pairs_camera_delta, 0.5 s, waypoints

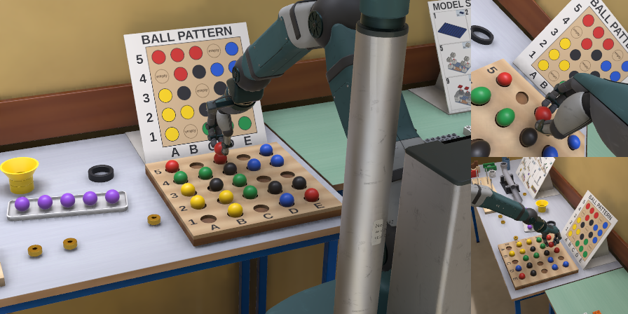R -30 -26 1695, -1 89 46, -41 -42 80, 24, tips 15 28 124, 24 67 125, 6 66 125. Base. Camera 1570, 1 -90 -44

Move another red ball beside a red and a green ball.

position x=-54 y=+27 z=+23 rotation rx=-0.1 ry=-3.1 rz=-1.4 grip=-15 thumb thumb_x=+0 thumb_y=+7 thumb_z=-2 index index_x=+0 index_y=-2 index_z=+0 middle middle_x=+0 middle_y=-5 middle_z=-1 | base forward=+0 left=+0 turn_left=+0.0
